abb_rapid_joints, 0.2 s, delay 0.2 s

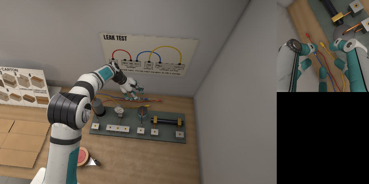R joints -12 49 79 -40 58 -75, 714 -3 212, 12 -53 -84, -30 78 -54, 50, tips 0 -31 147, 32 -11 147, 20 28 147, -20 28 147, -32 -11 147. Torso joints 755. Base. Camera 235 -199 1069, 49 19 -85, 37 -93 0
MoveAbsJ [-11.8,49.2,78.8,-39.8,58.4,-74.6], vmax, fine, tool0;
g_MoveTo 50.4;
Set_thumb [0.0,-30.9,146.5];
Set_index [32.3,-10.6,146.6];
Set_middle [20.2,27.8,146.6];
Set_ring [-20.2,27.8,146.6];
Set_little [-32.4,-10.6,146.6];
Set_torso [755.0];
Set_base [0.0,0.0,0.0];

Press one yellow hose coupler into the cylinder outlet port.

MoveAbsJ [-12.4,51.6,78.0,-42.3,57.4,-72.8], vmax, fine, tool0;
g_MoveTo 36.8;
Set_thumb [0.0,-23.2,144.0];
Set_index [20.8,-6.6,143.2];
Set_middle [13.1,18.2,143.1];
Set_ring [-13.1,18.2,143.1];
Set_little [-20.9,-6.6,143.2];
